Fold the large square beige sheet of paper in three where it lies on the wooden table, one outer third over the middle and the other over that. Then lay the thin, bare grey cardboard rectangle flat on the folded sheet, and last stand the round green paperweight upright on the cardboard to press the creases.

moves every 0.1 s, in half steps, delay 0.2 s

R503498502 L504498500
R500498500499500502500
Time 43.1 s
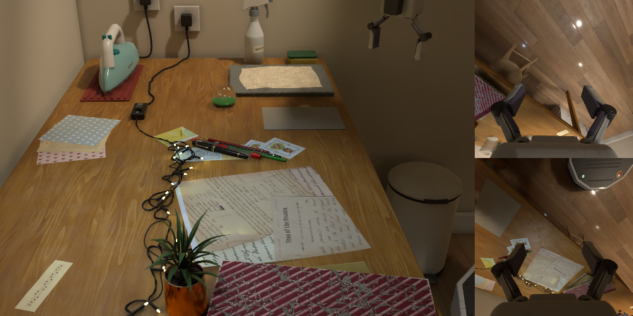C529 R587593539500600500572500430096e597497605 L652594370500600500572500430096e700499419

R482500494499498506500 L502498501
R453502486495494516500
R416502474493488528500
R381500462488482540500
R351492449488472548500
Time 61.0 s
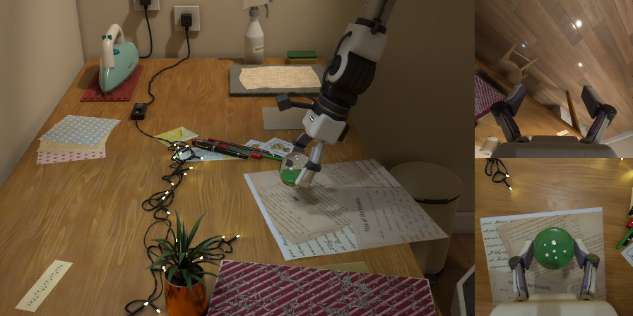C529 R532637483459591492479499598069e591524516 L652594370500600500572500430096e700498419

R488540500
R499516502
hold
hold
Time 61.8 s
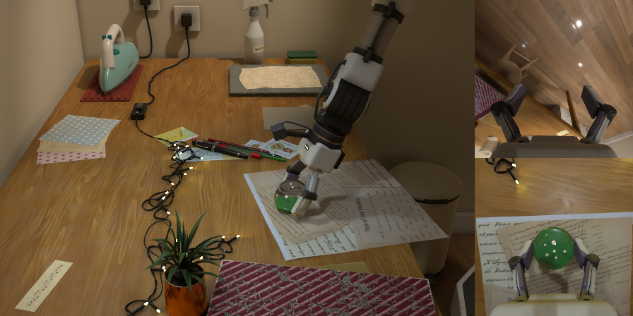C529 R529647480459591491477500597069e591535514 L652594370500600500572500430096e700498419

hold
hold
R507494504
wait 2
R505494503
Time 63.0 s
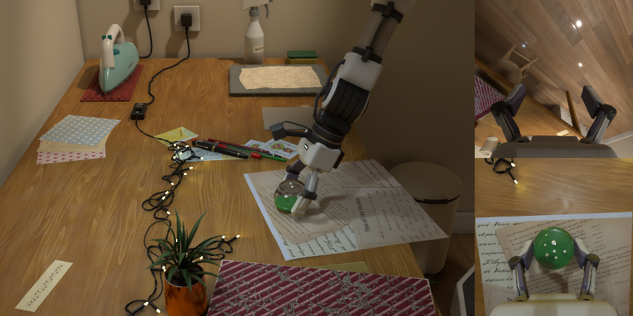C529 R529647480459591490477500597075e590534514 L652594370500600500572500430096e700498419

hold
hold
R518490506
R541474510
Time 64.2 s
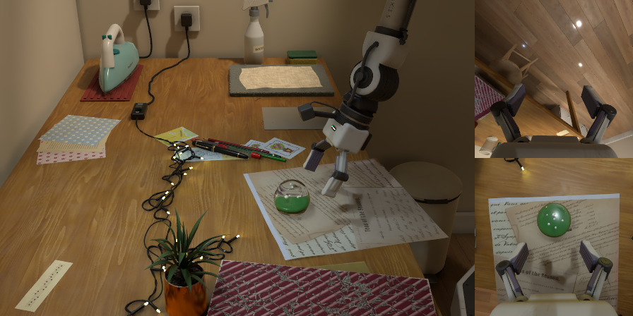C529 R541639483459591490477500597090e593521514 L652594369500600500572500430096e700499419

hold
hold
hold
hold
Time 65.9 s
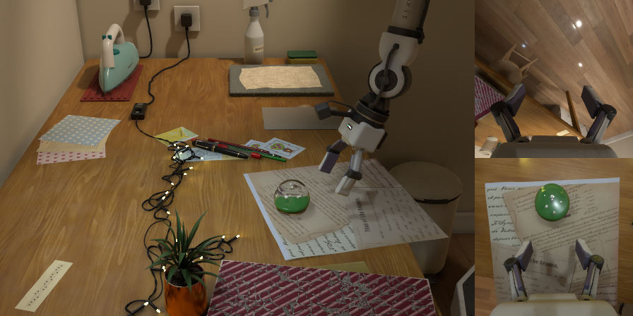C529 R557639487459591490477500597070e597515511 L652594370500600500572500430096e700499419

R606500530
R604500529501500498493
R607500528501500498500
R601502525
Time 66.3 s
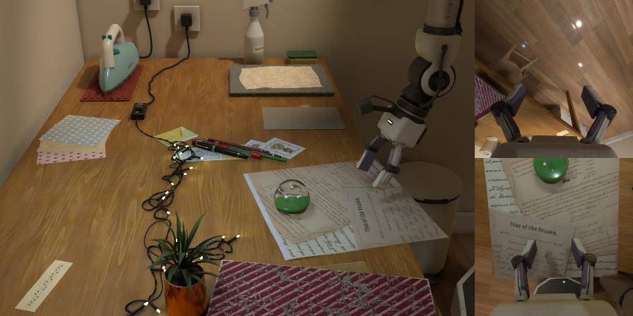C529 R576639492458590490477500597057e604511504 L652594370500600500572500430096e700499419

R585512522
R566526518
R550536513
R544540512
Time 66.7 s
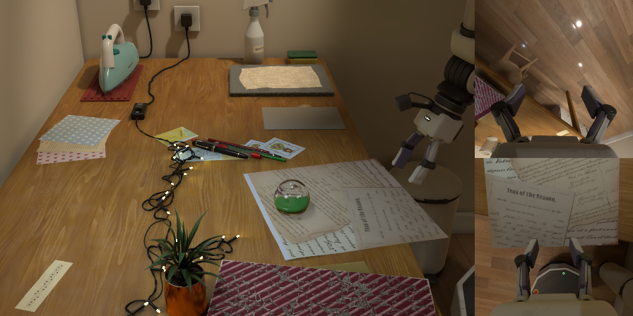C529 R591640495458590490477500597056e614514495 L652594369500600500572500430096e700499419

R522552506
R501564503
R482570499
R476564497
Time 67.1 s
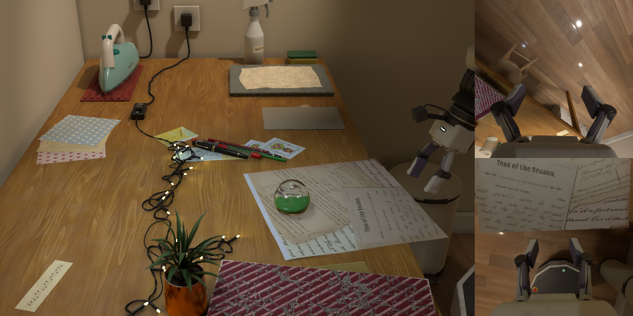C529 R597649497459591491477500597056e615524490 L652594369500600500572500430096e700499419

R474560496
R475556495
R475544495
R477530496
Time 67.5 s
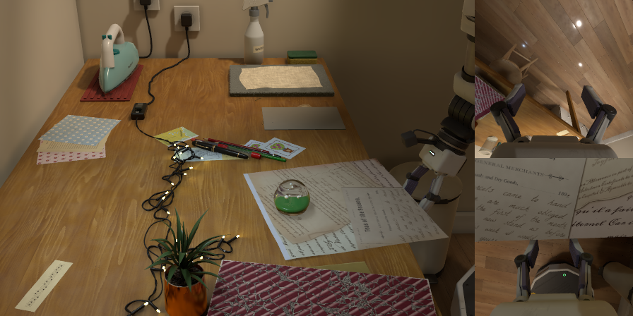C529 R593662496459591491477500597056e609536493 L652594369500600500572500430096e700499419

R485512498
R494504499
hold
hold
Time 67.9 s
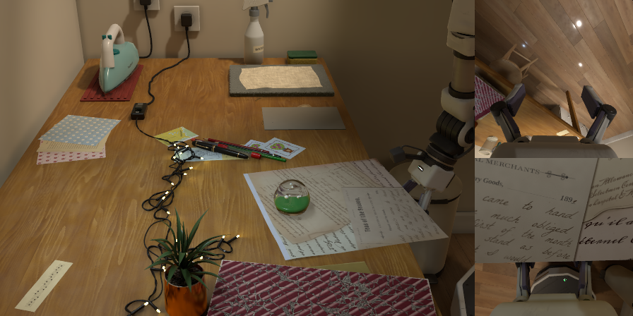C529 R589667495459591491477500597056e607539495 L652594369500600500572500430096e700499419

hold
hold
hold
R498498499
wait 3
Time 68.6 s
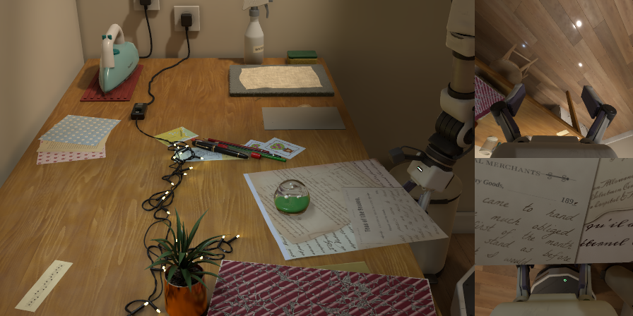C529 R589667494459591490477500597056e607540495 L652594369500600500572500430096e700499419

R496486500
R491476499
R490468501504500498500
R495468504509500493500
R497468505511500493500
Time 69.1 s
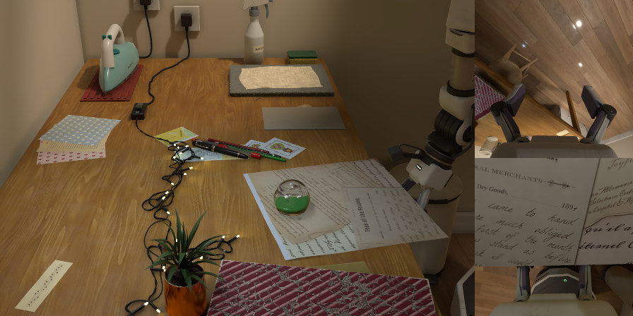C529 R587664494459591491477499597056e607536495 L652594369500600500572500430096e700499419

R499468506512500491500
R499468506514502485500
R500466507515502479500
R501470505514502476500
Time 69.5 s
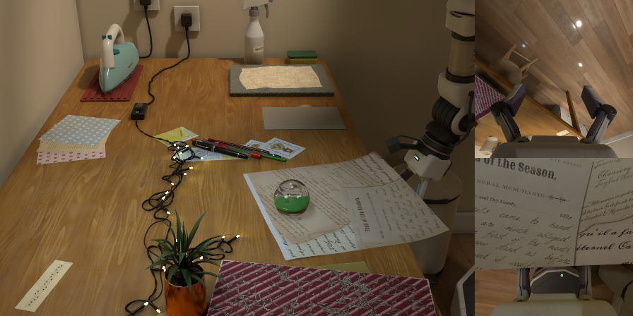C529 R587659495464593497477494597056e607528496 L652594369500600500572500430096e700499419

R502474504512502479500
R502478504510502483500
R502482504508502486500
R504486505505502487500
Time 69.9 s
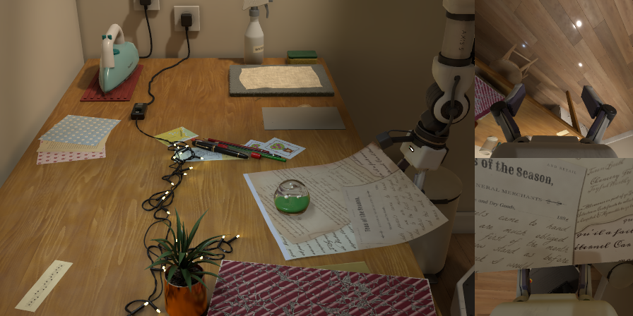C529 R586654495477597506477489597056e605522499 L652594369500600500572500430096e700499419

R503488502503502488500
R502488504500502488500
R501488503500500488500
R500488504499500490500
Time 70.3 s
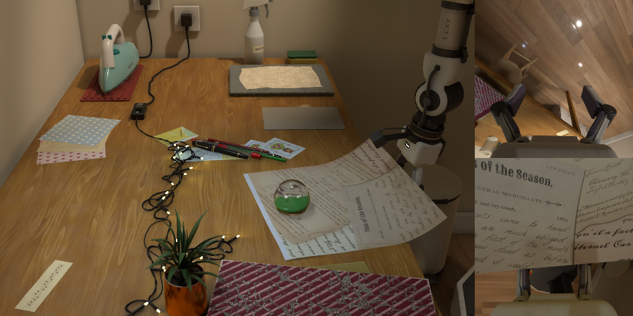C529 R586651495486599509478488597056e604519501 L652594369500600500572500430096e700499419

R501488503500500488500
R500486504500502488500
R499484502500502484500
R499480502500502481500
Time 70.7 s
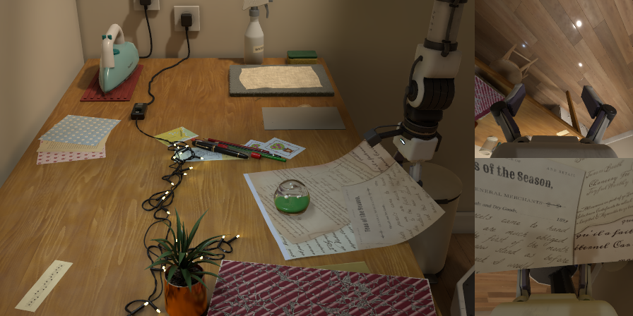C529 R586649495493599508477490597056e602518504 L652594369500600500572500430096e700499419

R499476497500500477500
R501482498498500483500
R501490498
hold
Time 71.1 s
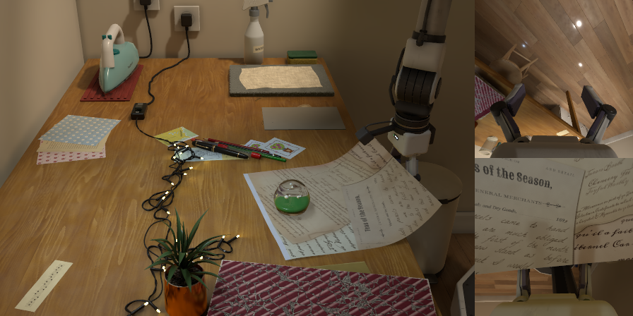C529 R585645494506599508477494597056e599516508 L652594370500600500572500430096e700499419

hold
hold
R492488498500502488500
R482478494500502477500
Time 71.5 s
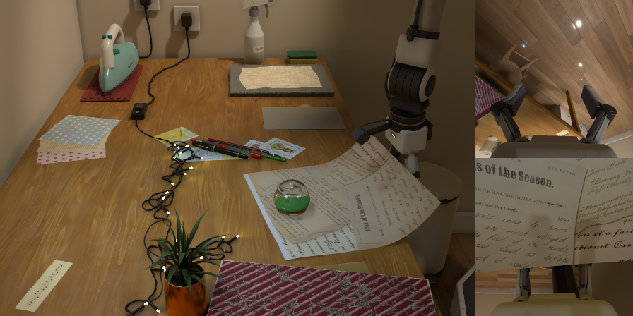C529 R585645494507599508477494597056e599516509 L652594369500600500572500430096e700499419

R477468491498502468500
R476468493497500470500
R475474492500500477500
R470480492500500484500
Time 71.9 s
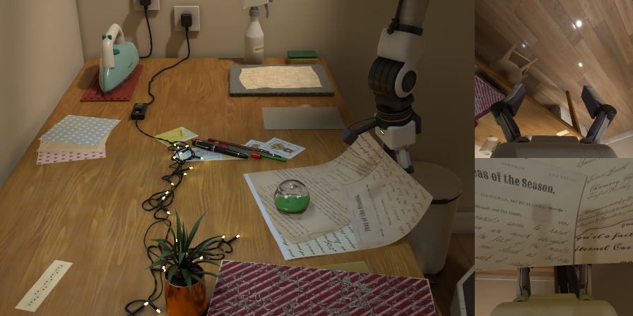C529 R581640493523597507477499597056e595516514 L652594370500600500572500430096e700499419

R467484492503500488500
R467486492502500492500
R466492491
R465498493500500504500
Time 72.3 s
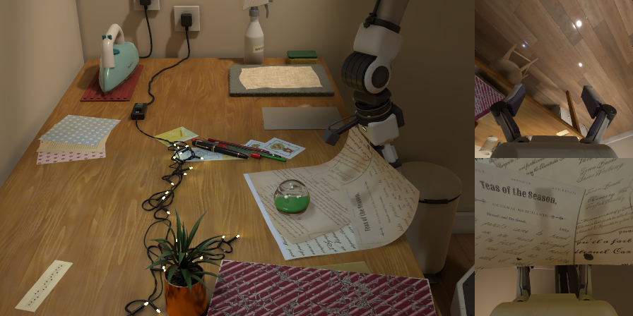C529 R575637491532594508477500597056e592520516 L652594369500600500572500430096e700499419

R465504493498500508500
R465504493498500508500
R478502494
hold
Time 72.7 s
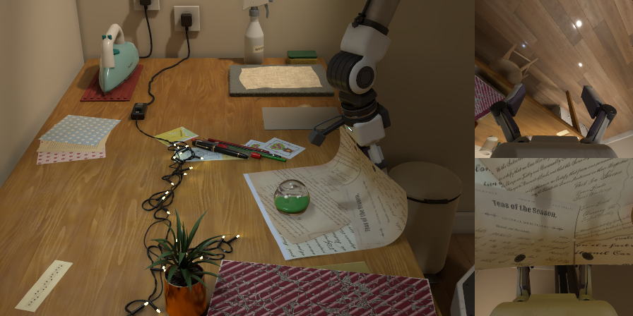C529 R568637490530595507477500597056e591523516 L652594370500600500572500430096e700499419

R500498500499500502500
hold
hold
R499500502500500504500
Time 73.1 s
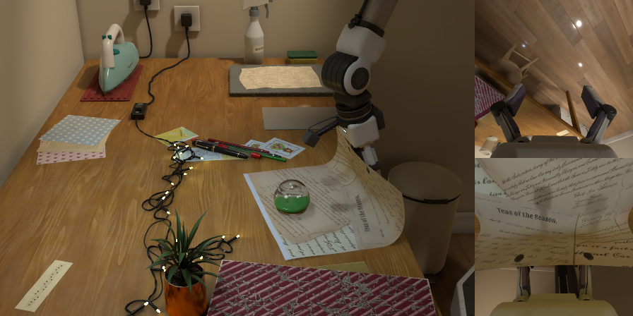C529 R566637489529595507477500597056e591524516 L652594370500600500572500430096e700499419

R488506497497500517500
R475510495493500528500
R474512494492500533500
R480514495492500530500
